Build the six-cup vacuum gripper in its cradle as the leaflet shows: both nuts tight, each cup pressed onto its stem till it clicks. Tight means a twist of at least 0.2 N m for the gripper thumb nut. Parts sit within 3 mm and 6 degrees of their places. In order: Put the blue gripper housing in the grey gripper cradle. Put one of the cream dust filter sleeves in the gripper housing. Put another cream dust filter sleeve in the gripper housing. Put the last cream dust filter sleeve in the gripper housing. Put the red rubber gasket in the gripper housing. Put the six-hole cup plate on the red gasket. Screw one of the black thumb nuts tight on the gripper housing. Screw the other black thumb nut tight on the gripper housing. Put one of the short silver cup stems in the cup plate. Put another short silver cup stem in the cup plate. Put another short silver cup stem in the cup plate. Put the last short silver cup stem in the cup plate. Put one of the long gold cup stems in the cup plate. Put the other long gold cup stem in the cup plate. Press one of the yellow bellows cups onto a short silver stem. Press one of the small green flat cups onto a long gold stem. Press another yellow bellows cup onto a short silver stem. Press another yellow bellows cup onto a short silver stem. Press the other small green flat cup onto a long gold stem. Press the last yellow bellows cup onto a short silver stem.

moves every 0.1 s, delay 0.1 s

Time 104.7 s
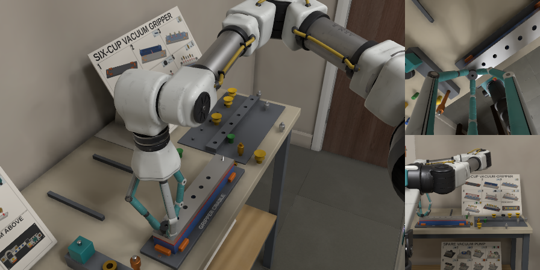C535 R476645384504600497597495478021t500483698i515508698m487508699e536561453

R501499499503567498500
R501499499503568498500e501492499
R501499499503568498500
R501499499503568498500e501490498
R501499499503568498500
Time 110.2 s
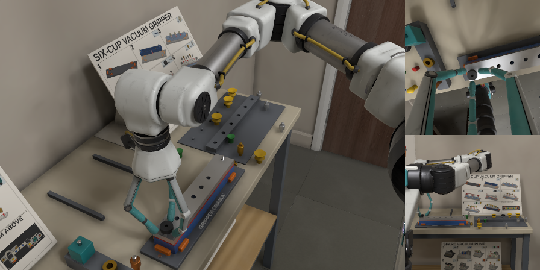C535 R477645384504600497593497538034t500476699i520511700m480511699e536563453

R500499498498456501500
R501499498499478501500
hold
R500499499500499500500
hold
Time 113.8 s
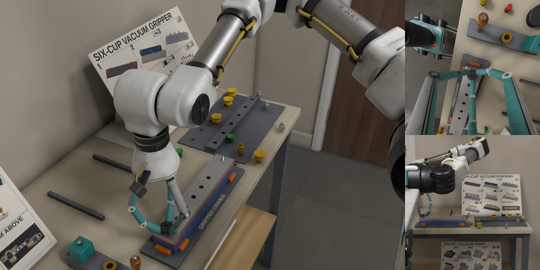C535 R476645384504600498436504576021t500483699i514508699m486509699e536545448

R501499499502567498500
R501498498503563499500e501487494
R501498498502544499500
R501498498501523499500
hold
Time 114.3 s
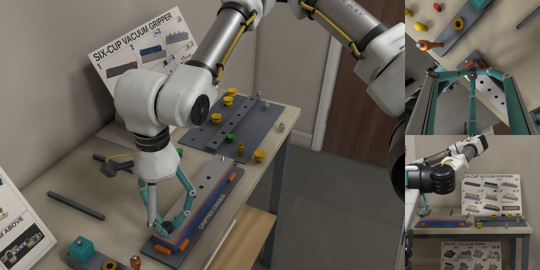C535 R477645385504600498529501596021t500483699i514508699m486509699e536539445

hold
hold
R501499498500496500500t500511496i483491494m515490494
R501499498500489501500t500504499i494497498m505497498
R501498498499470501500t500499500i501500500m499500500
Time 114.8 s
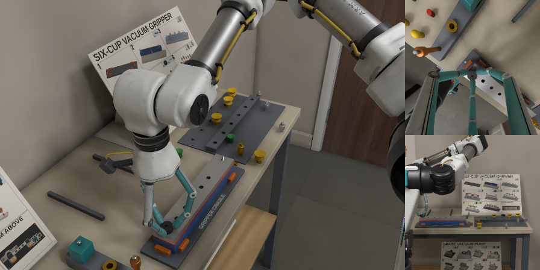C535 R477645385504600497530501595021t500483699i514508699m486509699e536539445

R501498498498451501500t500499500i501500500m499501500e501512507
R500499499497438501500t500498500i502500500m499501500
R500499499497433502500t500498500i502500500m498502500
R500500499497433502500t500497500i502500500m498502500e501515507
R500499499497433502500t500498500i502501500
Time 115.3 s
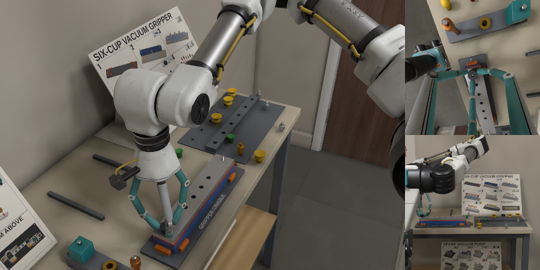C535 R477645384504600497452504588028t500480699i517510700m483510699e536545448

R500499499497433502500t500498500i503501499m498501500
R500499498497432502500e501512505
R501499499498432502500i501501500
R500499499498433502500
R500499498498433502500
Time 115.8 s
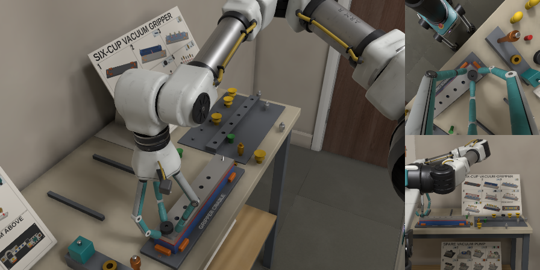C535 R477645384504600497401504513033t500477699i520511699m480512699e536549450

R500499499497433501500e500512504
R501499499497432502500t500499501
R501499499498432502500e501508503
R501499499498433502500
R500499498498433502500m499500500
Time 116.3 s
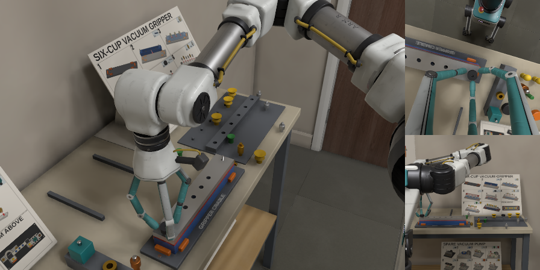C535 R477645385504600497439500421034t500476700i520512700m480512699e536554451

R500499498497433502500e500510502
R500499499497432502500
R500499499497432502500
R501499499498433502500e501510503
R500499499498433502500
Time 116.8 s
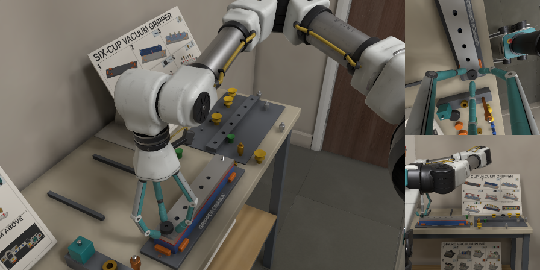C535 R477645384504600497538495408034t500476700i520512700m480512699e536559452

R501499498498433502500e501506502
R501499498497433502500
R500499499497433502500
R500499499497432502500e501508502
R500499499498432502500
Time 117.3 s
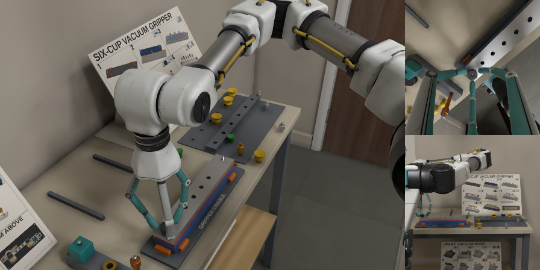C535 R477645384504600497599495486034t500476700i520512700m480512699e536562453

R501498499498433502500
R501499498498437502500e501508502
R500500499498456501500
R500499499
R500499499500493500500
